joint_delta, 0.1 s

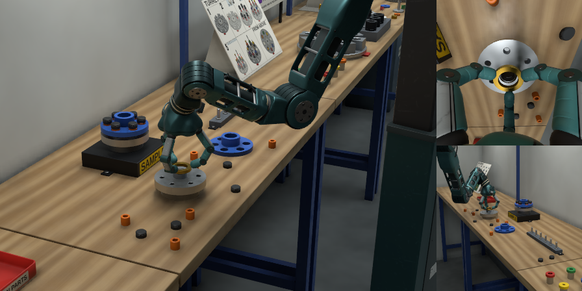R joints -64 22 97 -42 -108 -114, 325 343 63, 0 0 -100, -94 34 0, 45, tips 0 -32 138, 26 15 137, -26 15 137. Torso joints 725. Base. Camera -645 1514 760, 55 -74 -39, -80 -60 1

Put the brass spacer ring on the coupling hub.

R500497494502506506485t500505498i496494497m505495497 B500500500
